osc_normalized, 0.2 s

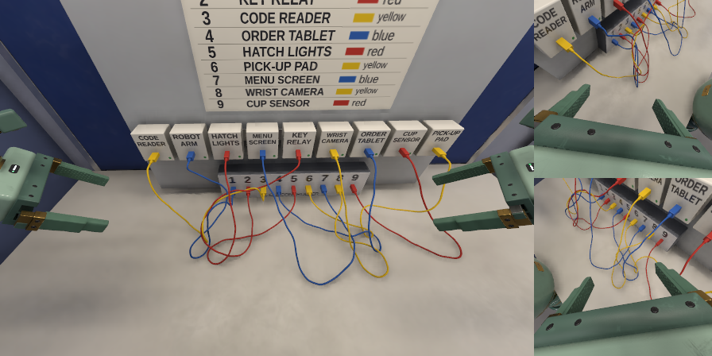R 382 -329 226, 35 54 -77, 84 -55 0, 108. L 417 286 220, 29 -58 -76, -90 -45 0, 110. Base. Head -3 44. Camera 172 -4 498, 72 -4 -70, -5 -100 0

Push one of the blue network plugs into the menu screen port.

done
